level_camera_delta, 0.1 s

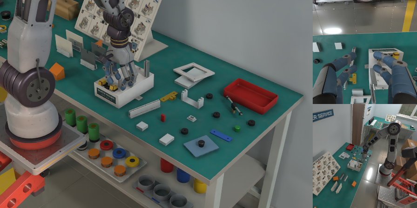R -104 967 1437, 0 100 0, -75 0 66, 40, tips 18 -28 147, 18 28 147, -18 28 147, -18 -28 147. Base. Camera 1100, 1 59 80, 100 -2 0

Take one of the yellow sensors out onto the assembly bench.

R463503525500500501503t500499500i500501500m500501500r500498500 B500500500
